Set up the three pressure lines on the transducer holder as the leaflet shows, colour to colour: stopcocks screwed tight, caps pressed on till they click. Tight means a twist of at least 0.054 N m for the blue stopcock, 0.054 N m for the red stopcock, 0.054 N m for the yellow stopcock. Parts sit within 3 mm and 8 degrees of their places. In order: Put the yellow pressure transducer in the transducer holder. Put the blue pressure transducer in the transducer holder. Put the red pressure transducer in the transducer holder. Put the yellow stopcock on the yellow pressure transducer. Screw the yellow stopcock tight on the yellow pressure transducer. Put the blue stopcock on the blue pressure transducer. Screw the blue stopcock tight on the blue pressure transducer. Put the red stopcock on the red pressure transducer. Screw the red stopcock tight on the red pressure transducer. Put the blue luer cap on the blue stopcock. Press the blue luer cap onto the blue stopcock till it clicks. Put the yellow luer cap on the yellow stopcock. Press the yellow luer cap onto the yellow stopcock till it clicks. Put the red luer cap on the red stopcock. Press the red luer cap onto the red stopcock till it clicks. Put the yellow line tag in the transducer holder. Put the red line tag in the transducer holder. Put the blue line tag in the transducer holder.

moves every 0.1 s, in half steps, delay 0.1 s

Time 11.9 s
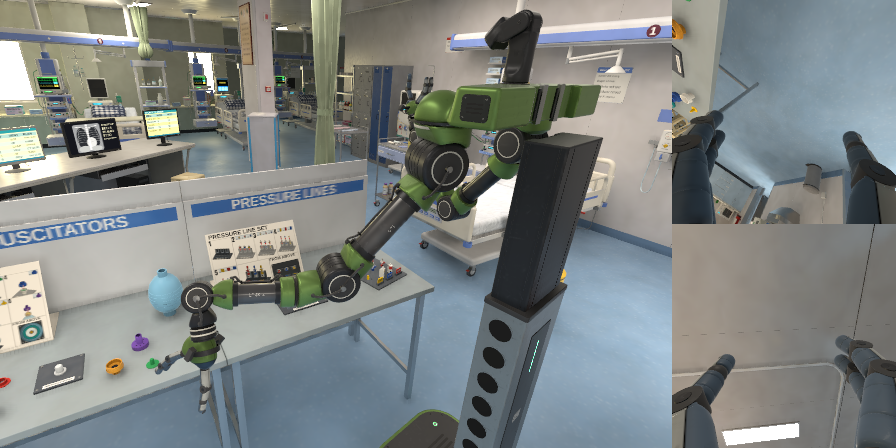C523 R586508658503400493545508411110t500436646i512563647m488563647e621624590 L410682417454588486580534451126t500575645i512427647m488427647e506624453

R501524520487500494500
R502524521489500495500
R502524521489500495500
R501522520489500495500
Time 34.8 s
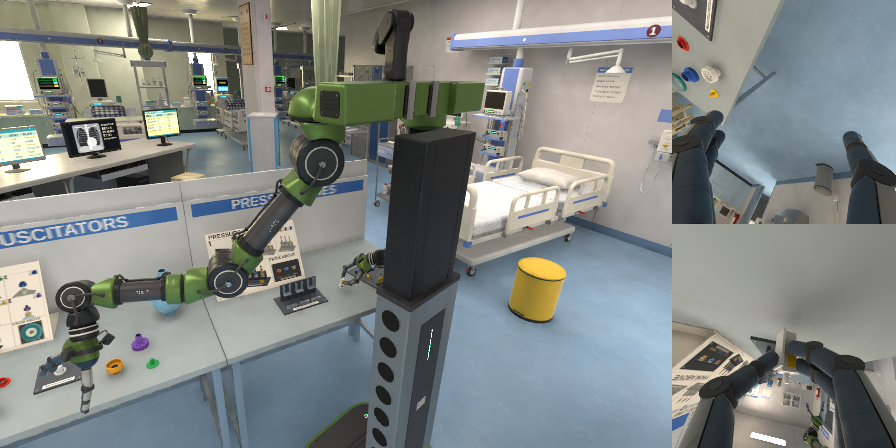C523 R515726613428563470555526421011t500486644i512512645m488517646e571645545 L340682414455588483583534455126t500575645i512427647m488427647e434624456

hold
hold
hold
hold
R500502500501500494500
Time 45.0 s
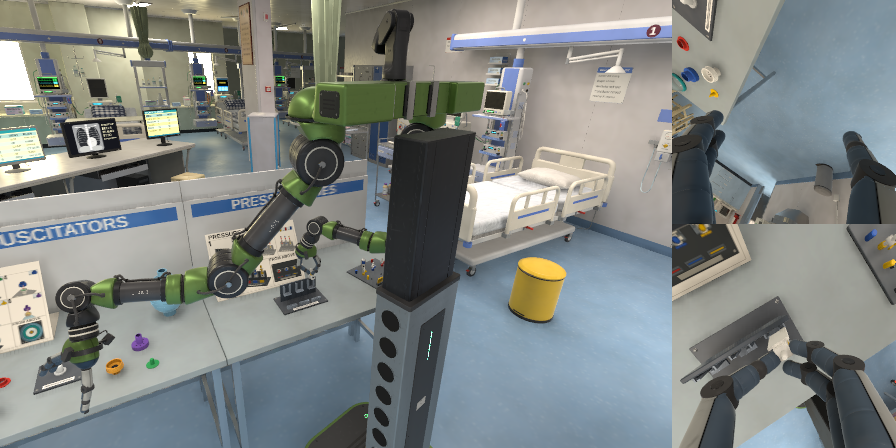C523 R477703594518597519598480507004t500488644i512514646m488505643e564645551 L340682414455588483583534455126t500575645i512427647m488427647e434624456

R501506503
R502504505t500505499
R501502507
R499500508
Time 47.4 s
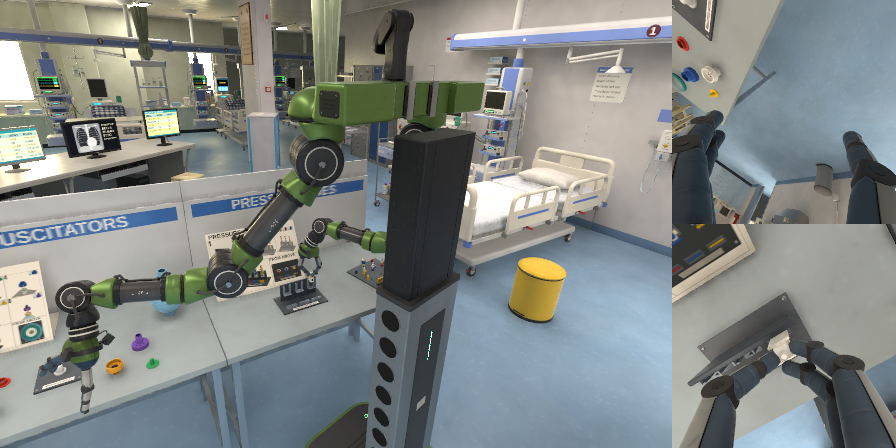C523 R477707597507600507599492508004t500488644i512513646m488504643e566645551 L340682414455588483583534455126t500575645i512427647m488427647e434624456

R504516502
R504514502
R504516502
R504516502
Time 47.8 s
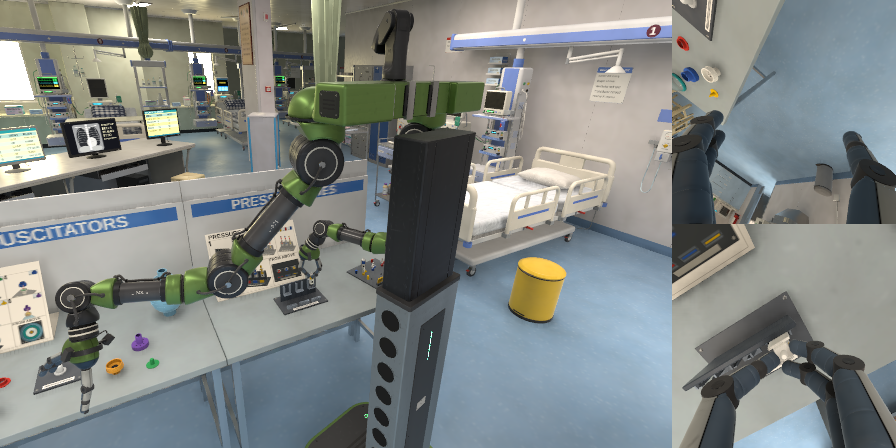C523 R477710597507600506599493508003t500488644i512513646m488504643e566645551 L340682414455588483583534455126t500575645i512427647m488427647e434624456

R504516502
R503516503500500500500t500505499i500487495
R503516503
hold
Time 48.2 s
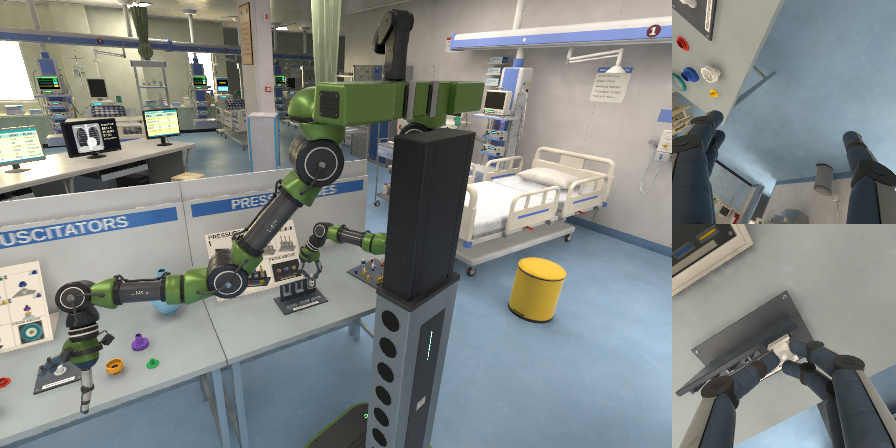C523 R478712597507600506599493508004t500488644i512513646m488504643e566645551 L340682414455588483583534455126t500575645i512427647m488427647e434624456

R504508502
R502498501
hold
hold
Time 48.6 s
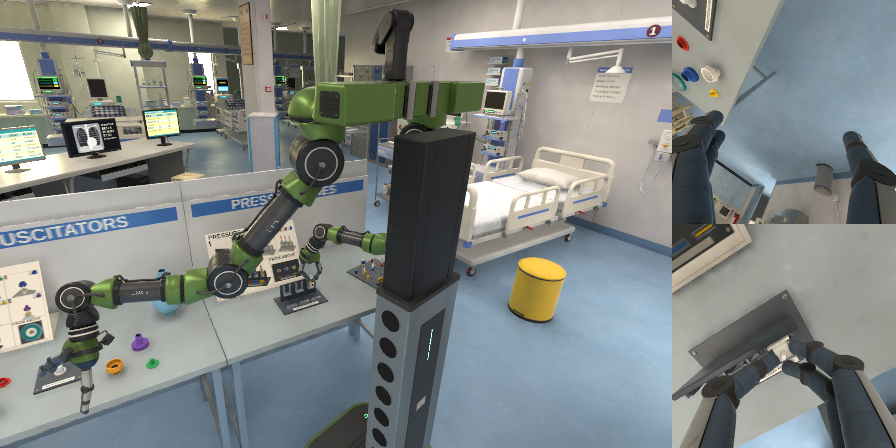C523 R478714597507600506599493508004t500487645i512513646m488504643e565645551 L340682414455588483583534455126t500575645i512427647m488427647e434624456

hold
hold
hold
R503498503t500505498i500491496
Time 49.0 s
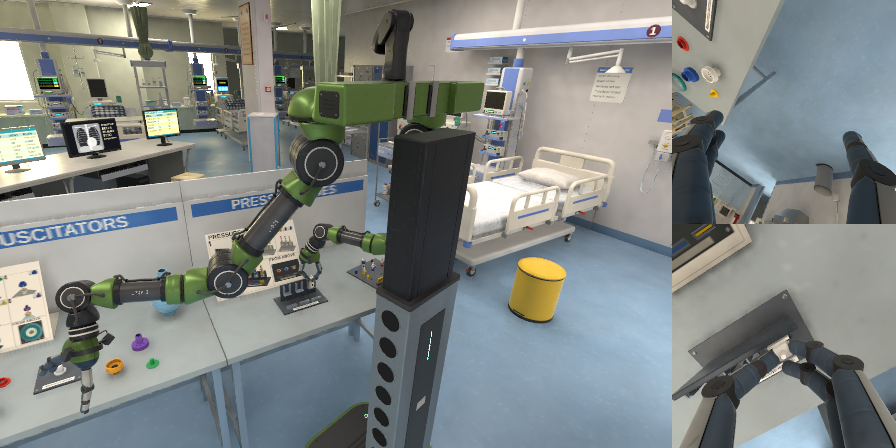C523 R478713597507600506599493508004t500487645i512513646m488504643e566645551 L340682414455588483583534455126t500575645i512427647m488427647e434624456

Rt500502499i500497499
R503496503t500499500i500501500m500501500
Rt500498500i500502500m500502500
Rt500496500i500503500m500504500
Rt500495500i500504499m500505500
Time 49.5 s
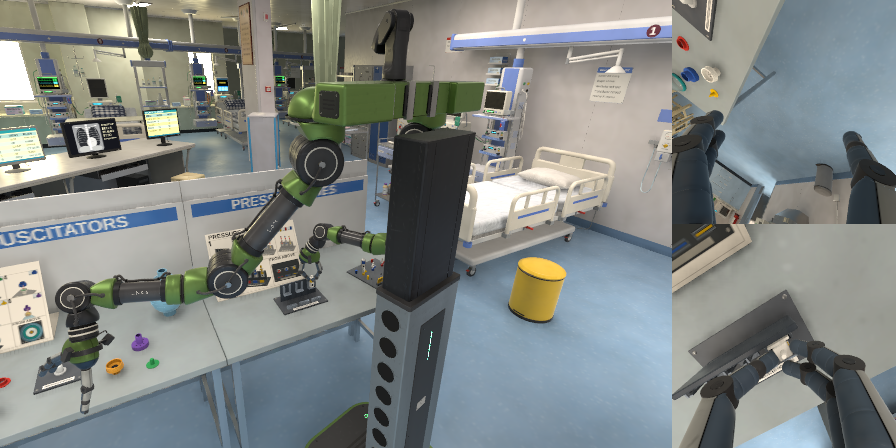C523 R478713597507600506599493509006t500486645i512515647m488505643e566645551 L340682414455588483583534455126t500575645i512427647m488427647e434624456

R501498503t500493501i500505500m500510502
Rt500492501m500511503
Rt500492501
Rt500492501m500506501
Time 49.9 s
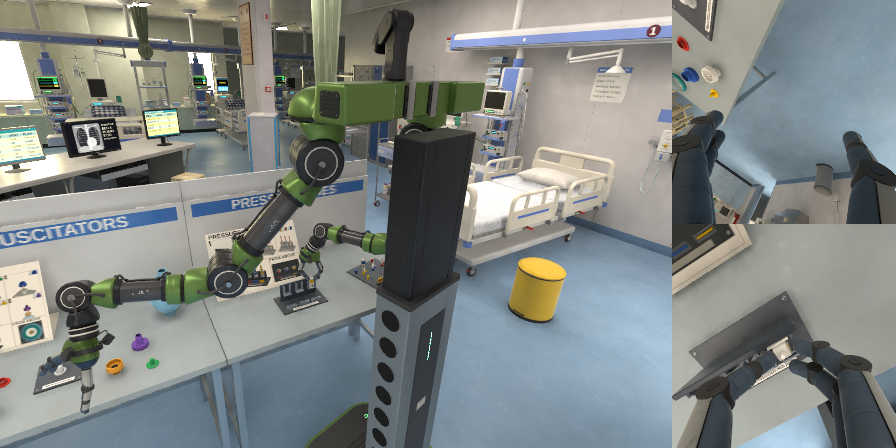C523 R478713597507600506599493508017t500482645i512519646m488514645e566645551 L340682414455588483583534455126t500575645i512427647m488427647e434624456

Rt500497501m500503501
hold
hold
R502486501
R504468500t500499500
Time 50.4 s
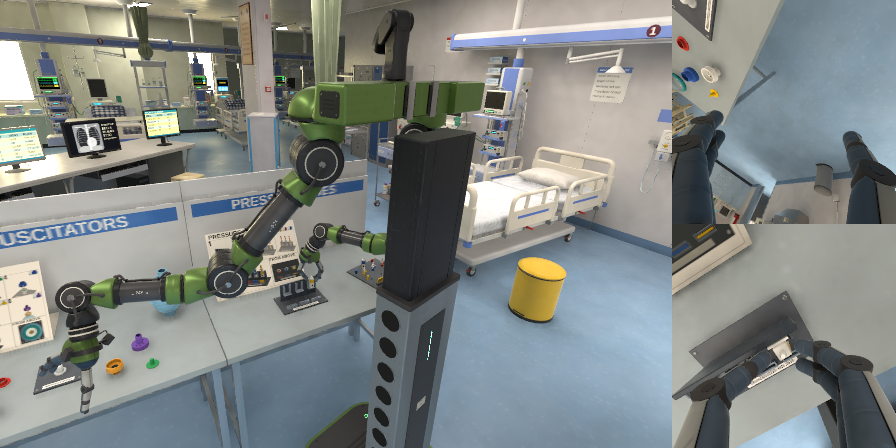C523 R478713597507600506599493509025t500477646i512520647m488520647e566645551 L340682414455588483583534455126t500575645i512427647m488427647e434624456

R506446502
R513432510500502500500t500502500
R532428531500504500500
R555432554500508500500t500501500i500501500m500501500
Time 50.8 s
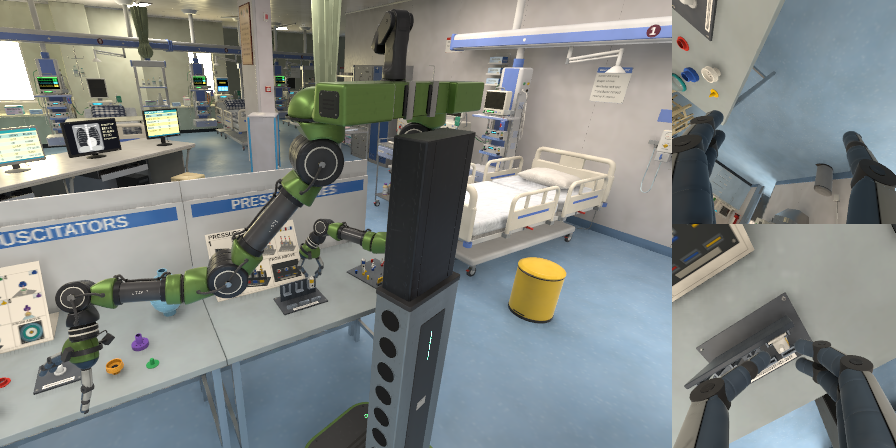C523 R478707597507600506599493508026t500477646i512520647m488520647e566645551 L340682414455588483583534455126t500575645i512427647m488427647e434624456

R582442583499512502500
R600454603498518504500t500499500i500502500m500503500
R614470616498522504500m500502500
R620482621498526504500t500498500i500503500m500503500
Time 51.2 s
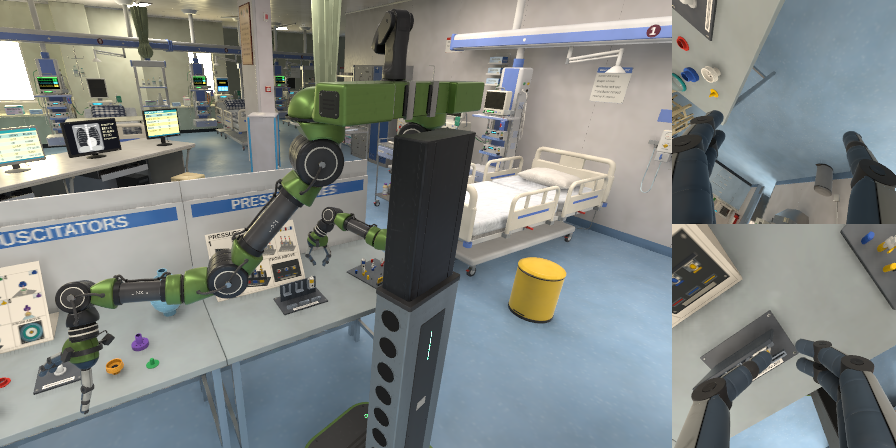C523 R488697608506600506600494503026t500478646i512521647m488521647e569645550 L340682414455588483583534455126t500575645i512427647m488427647e434624456

R622496622498530504500i500502500
R622504622498532506500t500498500i500502500
R622512622498534506500
R624518622496534505500
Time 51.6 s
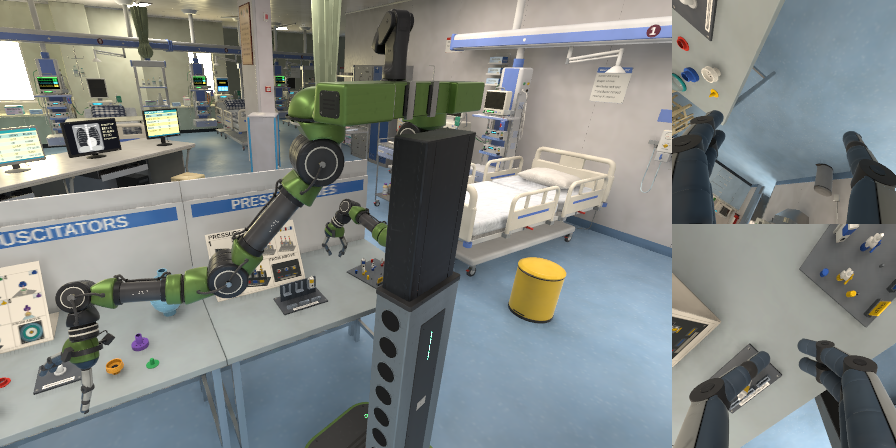C523 R505695626504600503599497488030t500476646i512523647m488524647e569645551 L340682414455588483583534455126t500575645i512427647m488427647e434624456

R622528622497532503500
R621540619497530503500
R615554612499526502500
R607566602499520502500
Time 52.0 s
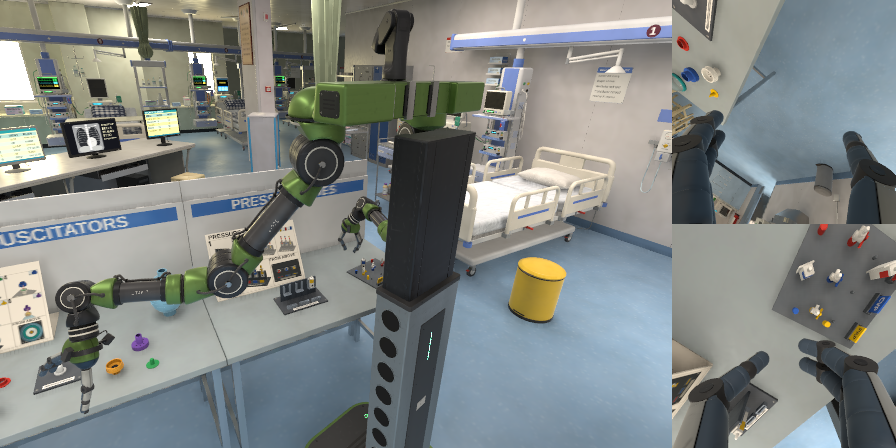C523 R524699644501600500596499472031t500475646i512524647m488524647e568644558 L340682414455588483583534455126t500575645i512427647m488427647e434624456

R587578583500514500500
R564582560500510500500
R540572534
R522552516
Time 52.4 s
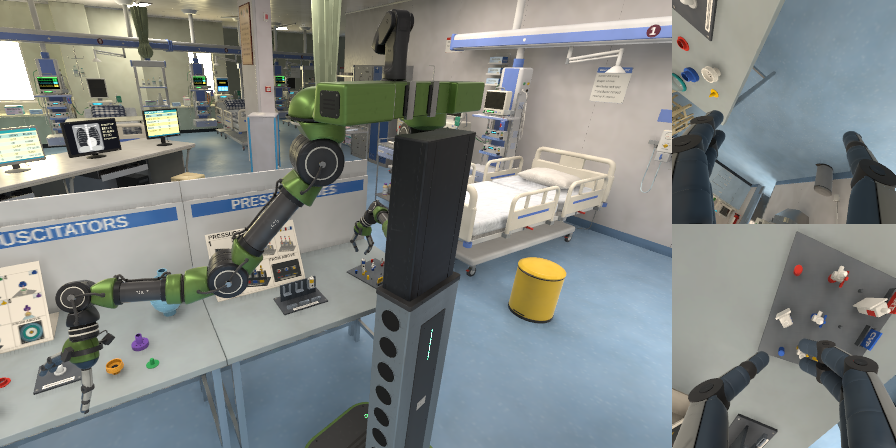C523 R538710658500600499593499463031t500475646i512524647m488524647e568643568 L340682414455588483583534455126t500575645i512427647m488427647e434624456

R509532504
R504516502
hold
hold
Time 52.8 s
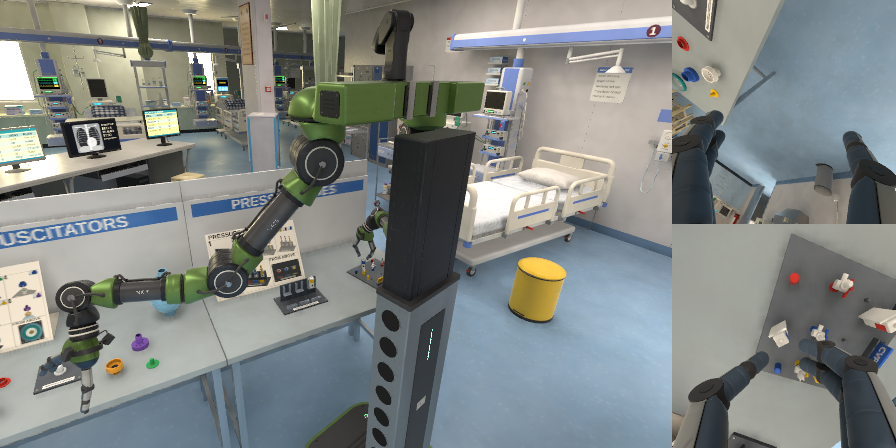C523 R540717660500600499592499462031t500475646i512524647m488524647e568642571 L340682414455588483583534455126t500575645i512427647m488427647e434624456

hold
hold
R499514502
R498526504502498501500t500505500i500496500m500495500
R497536503t500504499i500498499m500497499
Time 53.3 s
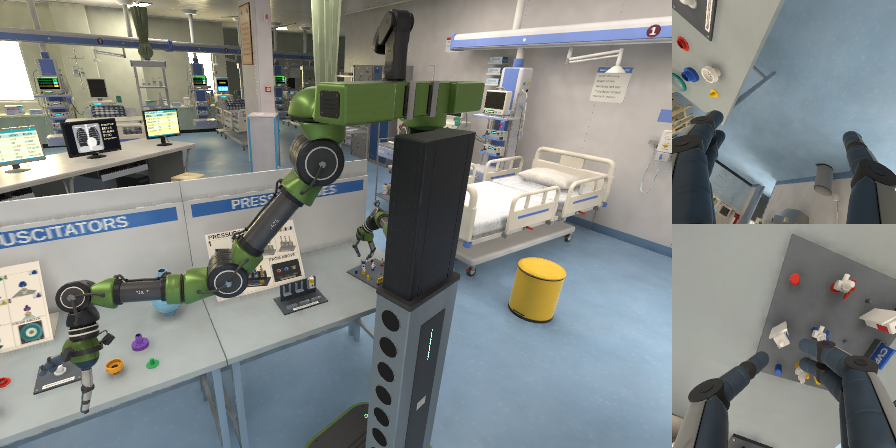C523 R540718661500600500592499462031t500475646i512524647m488524647e568642571 L340682414455588483583534455126t500575645i512427647m488427647e434624456

R499536502t500507498i500495499m500495499
R500528500t500506500i500493500m500495500
R502520501t500504500i500490500m500491500
Rt500503501i500496501m500496501
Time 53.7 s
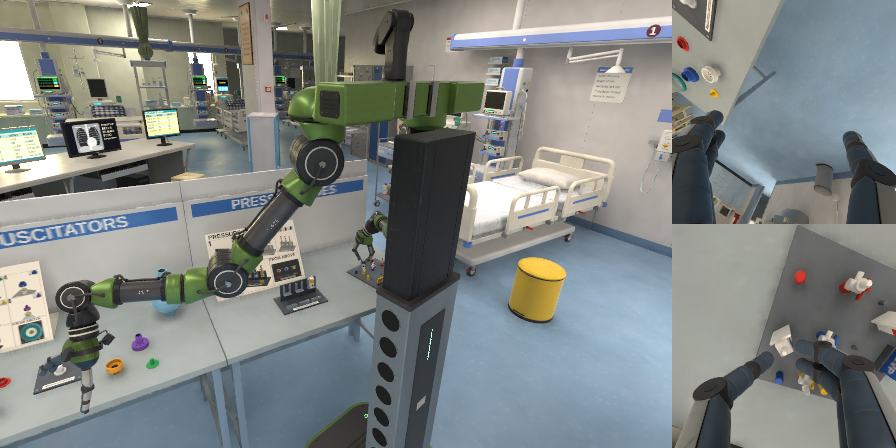C523 R539723661500600500593500462020t500482645i512519646m488519646e568642573 L340682414455588483583534455126t500575645i512427647m488427647e434624456

Rt500504500i500496500m500495500
Rt500502500i500499500m500499500
Rt500504499i500496499m500496499
Rt500507497i500493498m500494498
